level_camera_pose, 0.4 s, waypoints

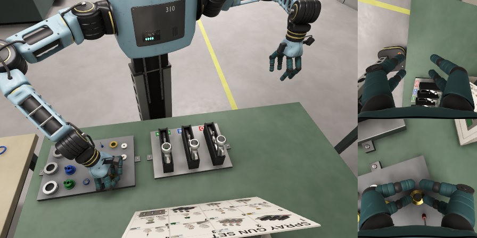R -213 707 314, 40 91 -6, -14 0 -99, 6, tips 18 -11 106, 19 11 105, -19 17 109, -19 -17 109. L 407 499 665, 2 100 -9, 31 -9 -95, 49, tips 19 33 131, 19 -33 131, -19 -33 131, -19 33 131. Base. Camera 715, 1 77 64, 100 -1 0
R447677329540591494486500401006t500500500i500500500m500500500r500500500 L602625416502600491531491405049t500500500i500500500m500500500r500500500 B500500500

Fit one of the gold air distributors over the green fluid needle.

R447674329540591494486500401004i500499499m500491494r500509494 Lt500501500i500499500m500499500
